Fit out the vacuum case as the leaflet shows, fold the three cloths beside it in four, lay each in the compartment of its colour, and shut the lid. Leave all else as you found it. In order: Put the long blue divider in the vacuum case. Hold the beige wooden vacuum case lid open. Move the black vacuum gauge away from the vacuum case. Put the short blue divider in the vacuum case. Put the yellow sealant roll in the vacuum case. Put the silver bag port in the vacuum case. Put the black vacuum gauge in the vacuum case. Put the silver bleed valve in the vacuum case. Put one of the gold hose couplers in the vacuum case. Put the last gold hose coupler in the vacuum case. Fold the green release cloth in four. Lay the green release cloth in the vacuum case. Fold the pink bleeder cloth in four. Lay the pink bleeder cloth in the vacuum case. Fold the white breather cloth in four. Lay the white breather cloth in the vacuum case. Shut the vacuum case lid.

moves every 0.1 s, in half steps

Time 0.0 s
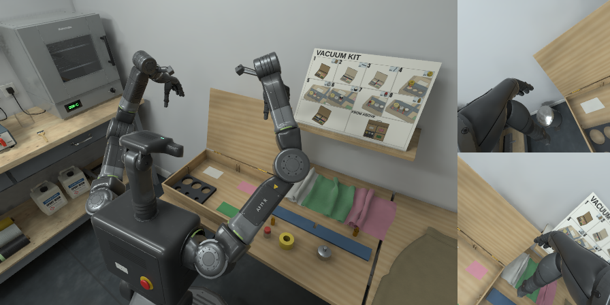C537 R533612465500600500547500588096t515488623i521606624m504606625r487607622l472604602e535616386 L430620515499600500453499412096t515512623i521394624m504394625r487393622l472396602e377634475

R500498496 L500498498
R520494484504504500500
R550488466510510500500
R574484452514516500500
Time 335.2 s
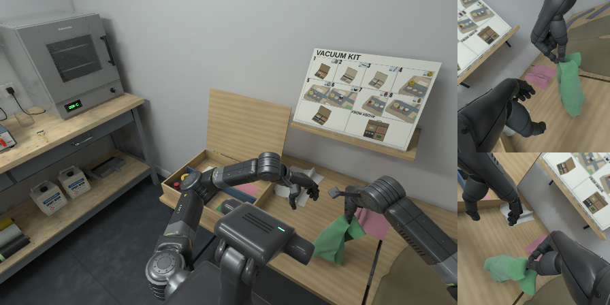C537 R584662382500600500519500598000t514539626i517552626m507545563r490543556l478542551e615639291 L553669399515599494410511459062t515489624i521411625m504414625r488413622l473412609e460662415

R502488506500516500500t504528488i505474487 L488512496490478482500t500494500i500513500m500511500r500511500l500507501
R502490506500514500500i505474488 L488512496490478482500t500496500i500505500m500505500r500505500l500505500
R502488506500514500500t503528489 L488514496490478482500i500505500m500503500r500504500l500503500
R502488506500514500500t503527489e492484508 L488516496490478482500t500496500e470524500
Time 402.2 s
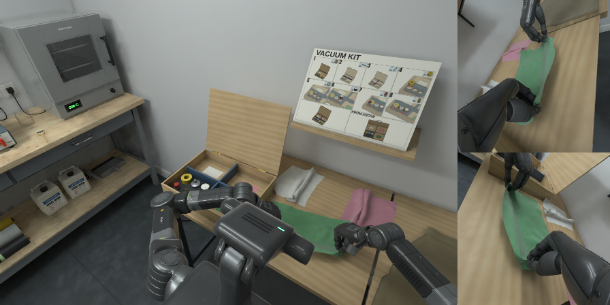C537 R588710381500600500461500592000t515539625i522552626m504551626r488547621l472549610e619662284 L528711405499600500401499485000t517457625i521443625m505450627r487453622l473451609e429682411

R498456488500514500500 L504458510
R498454492500512500500 L506454512
R498452494500508500500 L508452514
R500452496500508500500e500472498 L510450514
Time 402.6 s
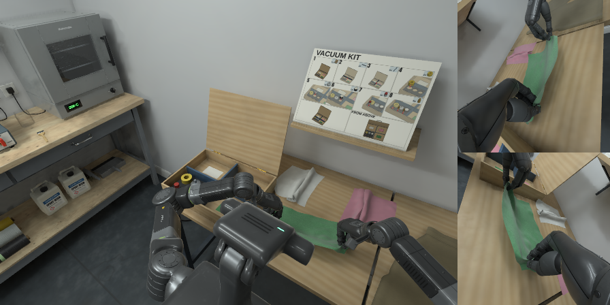C537 R588701380500600500468500595000t515539625i522552626m504551626r488547621l472549610e619658282 L529702408499600500401499485000t517457625i521443625m505450627r487453622l473451609e432678412

R500452494500508500500 L510452514
R500450494500508500500 L508450514
R498448494500508500500 L508450514
R498450494500508500500 L508452514
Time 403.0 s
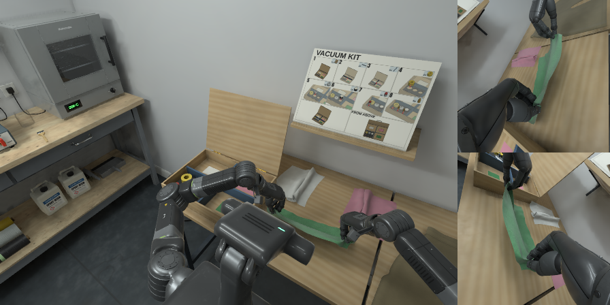C537 R588691379500600500474500597000t515539625i522552626m504551626r488547621l472549610e619653282 L531692411499600500401499485000t517457625i521443625m505450627r487453622l473451609e436674414

R498450494500508500500 L508450514
R496452494500508500500 L504452508
R494456492 L498454502e508474504
R494456490500504498500 L496456496
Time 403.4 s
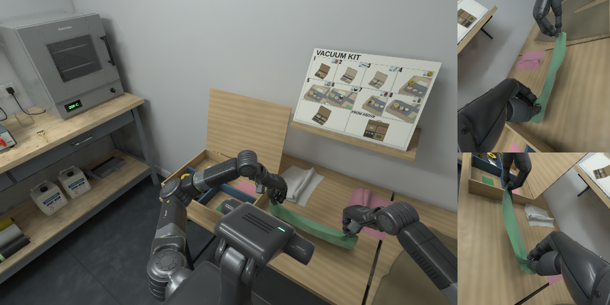C537 R587682378500600500479500598000t515539625i522552626m504551626r488547621l472549610e619649282 L532683414499600500401499485000t517457625i521443625m505450627r487453622l473451609e440670415

R494454488500506498500 L496456496
R494456488500506500500 L496458496
R494456490e496478498 L496456498
R496456490498504500500e496474496 L496456498
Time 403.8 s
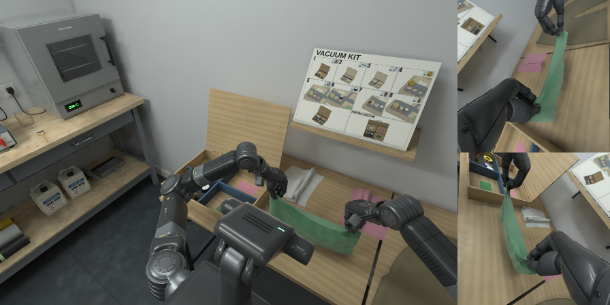C537 R586673376500600500483500598000t515539625i522552626m504551626r488547621l472549610e618645281 L532674413499600500401499485000t517457625i521443625m505450627r487453622l473451609e441665416

R496456488500506500500 L496456496
R494464488 L494462494
R492466488 L494464490
R490470486 L492470488
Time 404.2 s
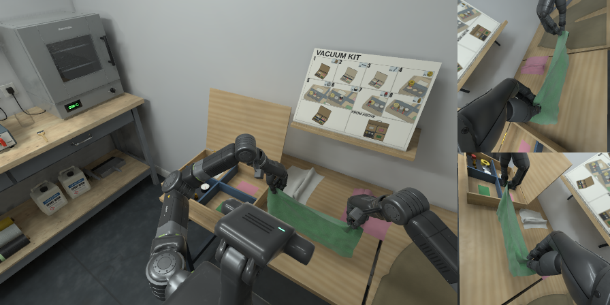C537 R585665374500600500485500599000t515539625i522552626m504551626r488547621l472549610e617641280 L531666412499600500401499485000t517457625i521443625m505450627r487453622l473451609e443661416

R490470486 L490470488
R490470488 L490468490
R492472488 L492472490
R494482492 L496482492
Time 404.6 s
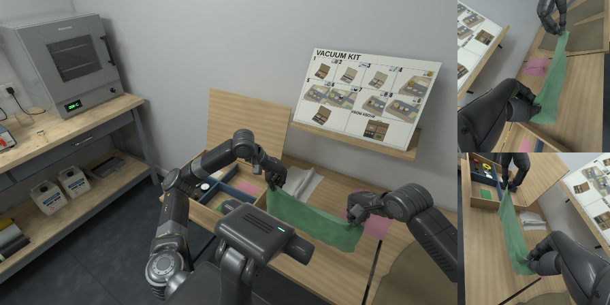C537 R584659371500600500485500599000t515539625i522552626m504551626r488547621l472549610e617638280 L529660410499600500401499485000t517457625i521443625m505450627r487453622l473451609e444658416

hold
L498498500
L498498500
hold
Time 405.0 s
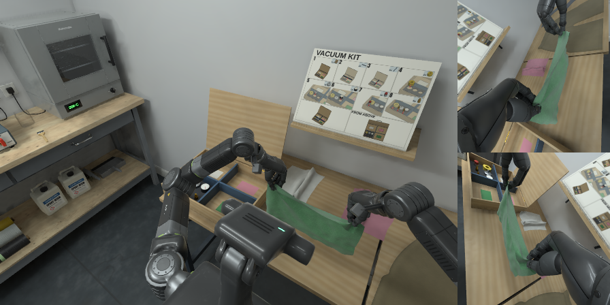C537 R583659371500600500485500599000t515539625i522552626m504551626r488547621l472549610e617638280 L529660410499600500401499485000t517457625i521443625m505450627r487453622l473451609e444658416

hold
hold
hold
hold
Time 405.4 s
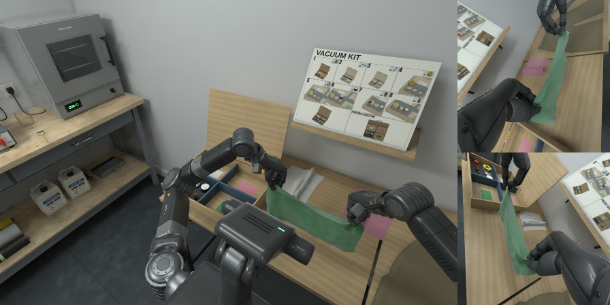C537 R583659371500600500485500599000t515539625i522552626m504551626r488547621l472549610e617638280 L529660410499600500401499485000t517457625i521443625m505450627r487453622l473451609e444658416

hold
hold
hold
hold
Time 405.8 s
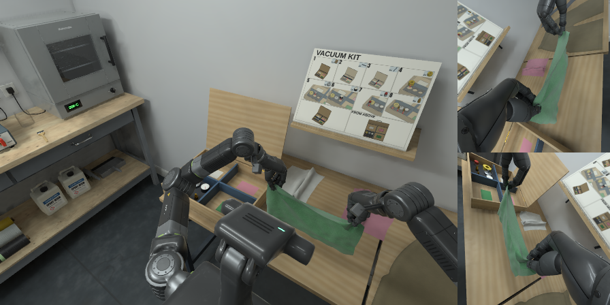C537 R583659371500600500485500599000t515539625i522552626m504551626r488547621l472549610e617638280 L529660410499600500401499485000t517457625i521443625m505450627r487453622l473451609e444658416

hold
hold
hold
hold
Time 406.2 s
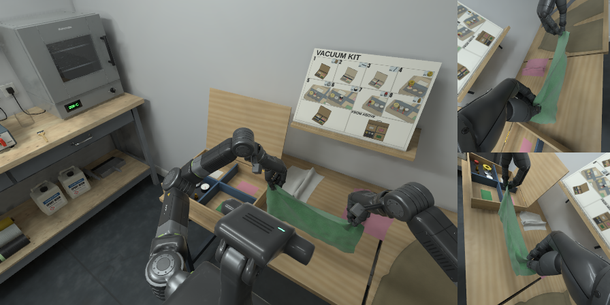C537 R583659371500600500485500599000t515539625i522552626m504551626r488547621l472549610e617638280 L529660410499600500401499485000t517457625i521443625m505450627r487453622l473451609e444658416

hold
hold
hold
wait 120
R492508488 L492508488
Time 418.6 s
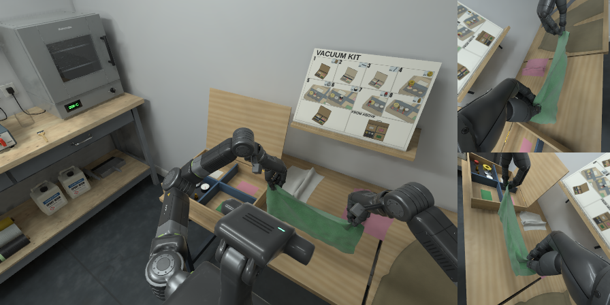C537 R583659371500600500485500599000t515539625i522552626m504551626r488547621l472549610e617638280 L529660410499600500401499485000t517457625i521443625m505450627r487453622l473451609e444658416

R486516480 L488518478
R482520474 L484522474
R482520474 L484520474
R482522476 L484522474e478506496
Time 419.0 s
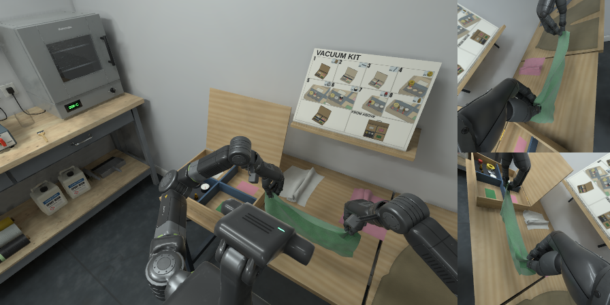C537 R580664366500600500485500599000t515539625i522552626m504551626r488547621l472549610e618640276 L526665405499600500401499485000t517457625i521443625m505450627r487453622l473451609e441660416

R484522478 L486522476
R488526482 L488526480
R492532486 L492532488
R496532492 L496532492
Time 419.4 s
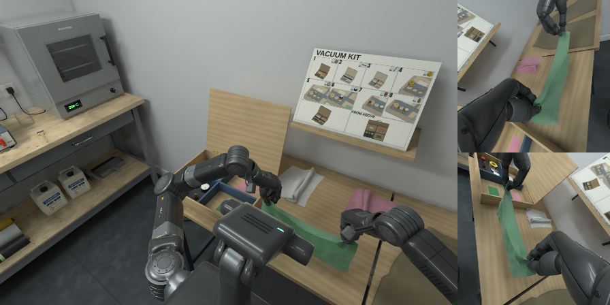C537 R578670363500600500485500599000t515539625i522552626m504551626r488547621l472549610e619642273 L524671401499600500401499485000t517457625i521443625m505450627r487453622l473451609e437663415

R496530494 L496532494
R502528502 L502528502
R508526510 L508526512
R512526516 L512524518
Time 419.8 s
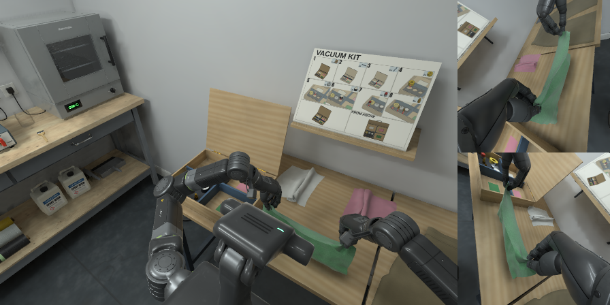C537 R579676364500600500485500599000t515539625i522552626m504551626r488547621l472549610e619645273 L525677403499600500401499485000t517457625i521443625m505450627r487453622l473451609e435666415

R514526520e500508512 L514524518
R518528524e500506512 L516528522
R520530528 L520530528
R522534532 L522534532
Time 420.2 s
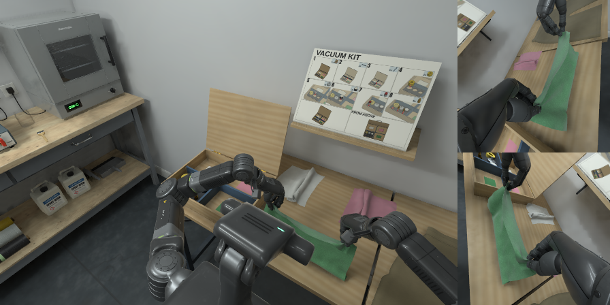C537 R583683370500600500485500599000t515539625i522552626m504551626r488547621l472549610e619647275 L529684408498600500401498485000t517457625i521443625m505450627r487453622l473451609e436669415

R522532534 L522534532
R522532532 L522534532
R522532530 L522532532
R522530530 L522530532
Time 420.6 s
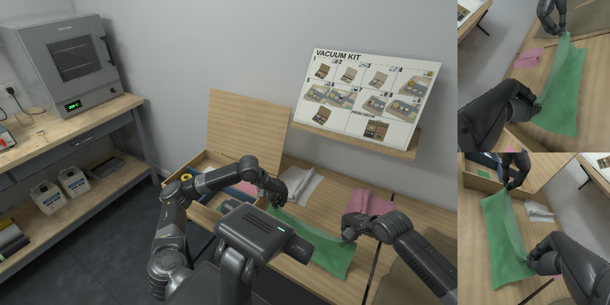C537 R588690377500600500485500599000t515539625i522552626m504551626r488547621l472549610e619651280 L534691415498600500401498485000t517457625i521443625m505450627r487453622l473451609e439673415

R522526530 L520528530
R520526530 L520524530
R520524530 L520524528
R520524530 L520524528
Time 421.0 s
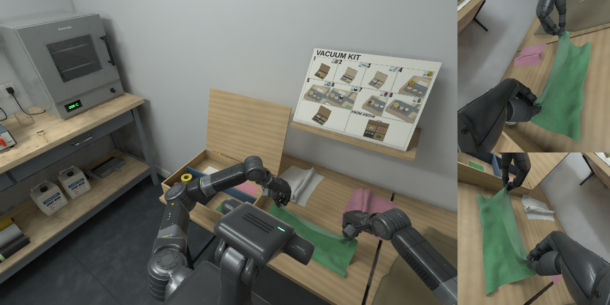C537 R592696384500600500485500599000t515539625i522552626m504551626r488547621l472549610e619654284 L539697422498600500401498485000t517457625i521443625m505450627r487453622l473451609e443676415

R520524528e496508522 L520526528
R520526528e494506526 L520526530
R520526530 L520526528
R522526528 L520526530
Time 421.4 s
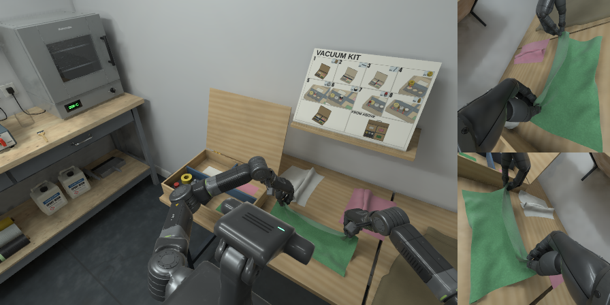C537 R597702390500600500485500599000t515539625i522552626m504551626r488547621l472549610e618656289 L544703428498600500401498485000t517457625i521443625m505450627r487453622l473451609e446678414

R520526528 L522526528
R520522528 L522524528
R520520528 L520522528
R520520528 L520522528
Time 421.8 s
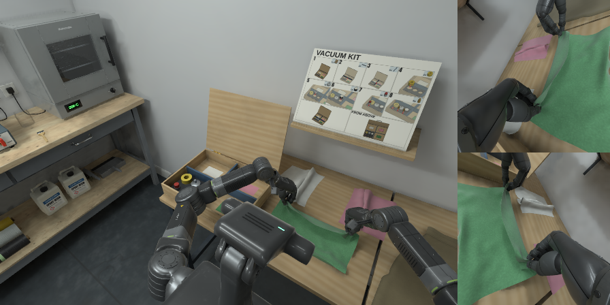C537 R602707396500600500485500599000t515539625i522552626m504551626r488547621l472549610e617659294 L548708435498600500401498485000t517457625i521443625m505450627r487453622l473451609e452680414

R520520528 L520520528
R520522528 L518520528
R518520526 L518520526
R510512514 L510512514
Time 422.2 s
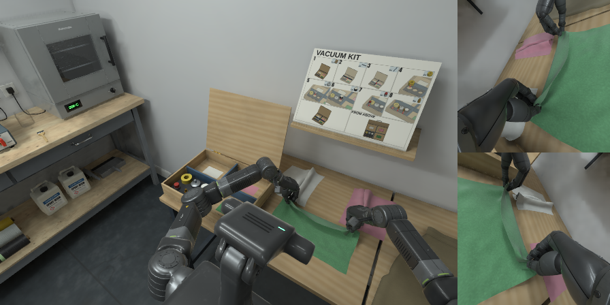C537 R606712402500600500485500599000t515539625i522552626m504551626r488547621l472549610e614663300 L553713440498600500401498485000t517457625i521443625m505450627r487453622l473451609e457681413

hold
L498496498
R498496498
hold
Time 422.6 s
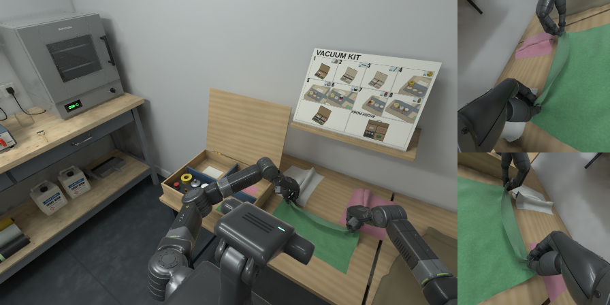C537 R606712402500600500485500599000t515539625i522552626m504551626r488547621l472549610e614663301 L553713440499600500401499485000t517457625i521443625m505450627r487453622l473451609e458681413

hold
hold
hold
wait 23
R494490492 L496492496e496492504
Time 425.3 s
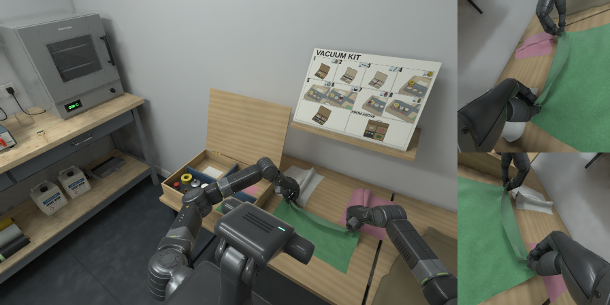C537 R606712402500600500485500599000t515539625i522552626m504551626r488547621l472549610e614663301 L553713440499600500401499485000t517457624i521443625m505450627r487453622l473451609e458681413

R490484484e506488488 L492484492
R490480480 L490478488
R488480480 L490480486
R486484480 L488484484
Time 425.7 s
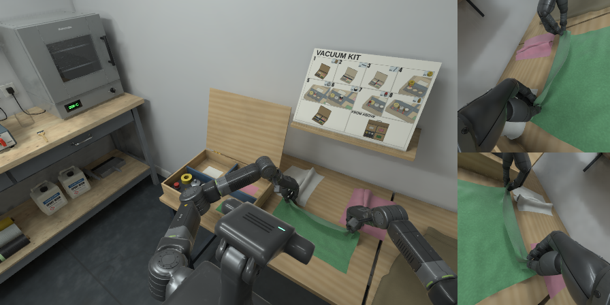C537 R604709399500600500485500599000t515539625i522552626m504551626r488547621l472549610e616661297 L551710438499600500401499485000t517457625i521443625m505450627r487453622l473451609e455680414

R486488478 L484488482
R486490478 L484490478
R484490478 L484490478
R484488478 L484488478
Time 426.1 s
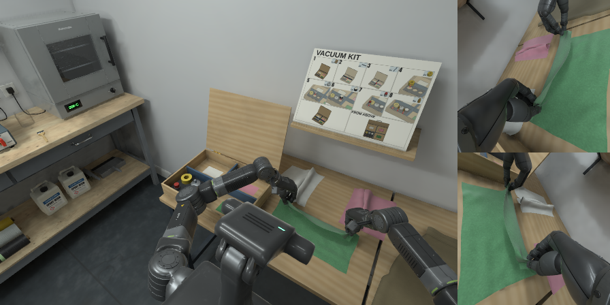C537 R601707395500600500485500599000t515539625i522552626m504551626r488547621l472549610e617660294 L548708435499600500401499485000t517457624i521443625m505450627r487453622l473451609e452679414

R484490478 L484490478
R484496476 L484496478
R484502476 L482502478
R482504476 L482504476
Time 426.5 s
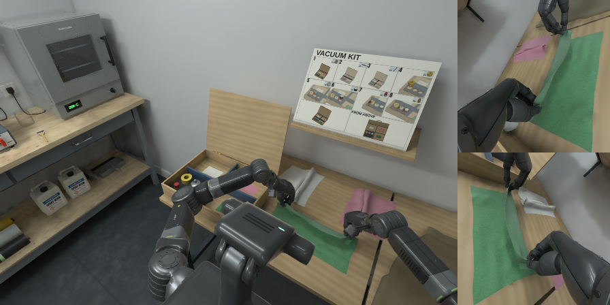C537 R598706391500600500485500599000t515539625i522552626m504551626r488547621l472549610e618659290 L545708430499600500401499485000t517457624i521443625m505450627r487453622l473451609e448680414

R484504476 L482504476
R484504476 L484504476
R484506476e502496488 L484504476
R486508480 L484508480
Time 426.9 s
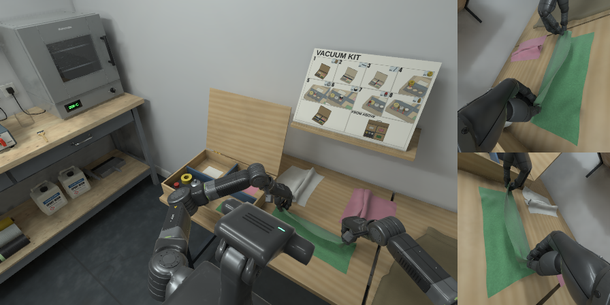C537 R594708386500600500485500599000t515539625i522552626m504551626r488547621l472549610e619659286 L542709426499600500401499485000t517457624i521443625m505450627r487453622l473451609e443681414

R486512482 L486512482
R488516484 L488518482
R490516484 L488516484
R488514484 L488516484
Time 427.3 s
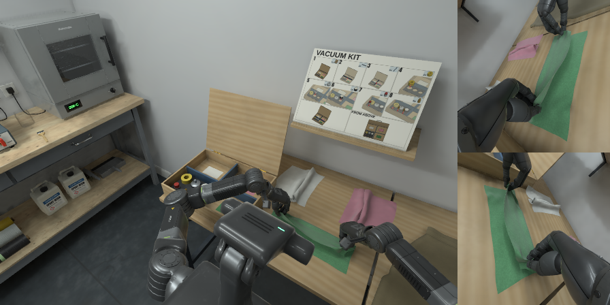C537 R592711383500600500485500599000t515539625i522552626m504551626r488547621l472549610e619660284 L539712422499600500401499485000t517457624i521443625m505450627r487453622l473451609e440683413

R488516482 L488514484
R490516486 L490514486
R494516488 L492514490
R494514492 L494516492
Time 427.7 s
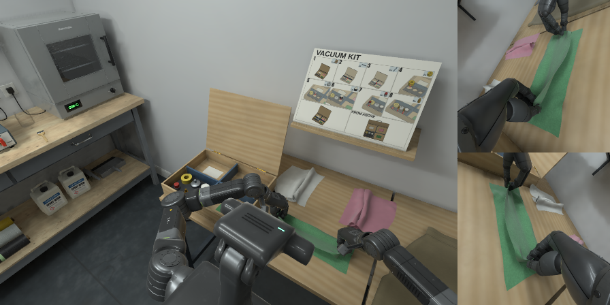C537 R590715380500600500485500599000t515539625i522552626m504551626r488547621l472549610e620662282 L537716419499600500401499485000t517457624i521443625m505450627r487453622l473451609e438684412

R494512492 L496514492
L496508494
hold
hold
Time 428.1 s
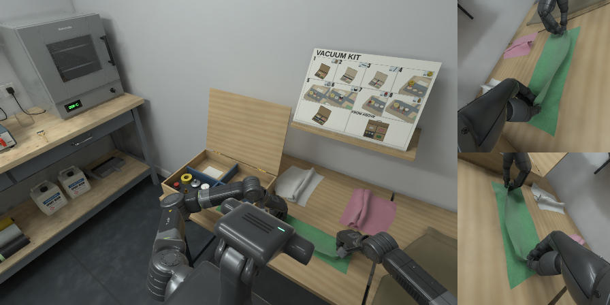C537 R589717379500600500485500599000t515539625i522552626m504551626r488547621l472549610e620663281 L537718419499600500401499485000t517457624i521443625m505450627r487453622l473451609e437685412

hold
R498500498
hold
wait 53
R498500496 L498500496
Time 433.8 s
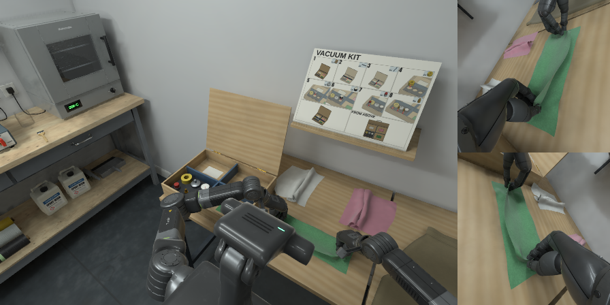C537 R589717379500600500485500599000t515539625i522552626m504551626r488547621l472549610e620663281 L537718419499600500401499485000t517457624i521443625m505450627r487453622l473451609e437685412

R496504494 L496504494
R494508492 L494506494
R494508492 L494506492
R494508492 L496506492
